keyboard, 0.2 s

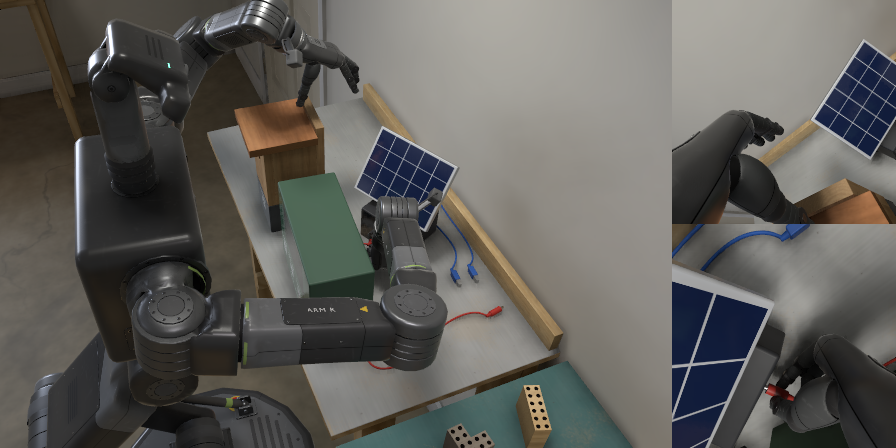R 83 1003 952, -41 52 75, 38 85 -37, 0, tips 15 37 124, 16 58 125, 6 44 63, -10 41 57, -21 40 52. L -17 733 1107, 4 99 10, -93 7 -36, 96, tips 15 12 123, 21 -106 124, 4 -106 125, -13 -107 122, -28 -104 102. Base. Camera 1049, 0 71 71, 100 0 0

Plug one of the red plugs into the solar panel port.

R> d1 r1 w1 middle 0 1 0
